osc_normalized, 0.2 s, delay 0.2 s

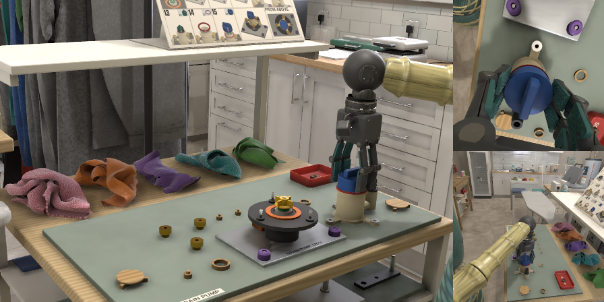R 577 -425 103, 0 0 -100, 98 -18 0, 60. Camera -42 660 533, 64 -71 -30, -73 -68 3

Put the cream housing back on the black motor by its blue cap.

[0.014, 0.044, 0.179, 0.000, 0.000, 0.000, 0.10]
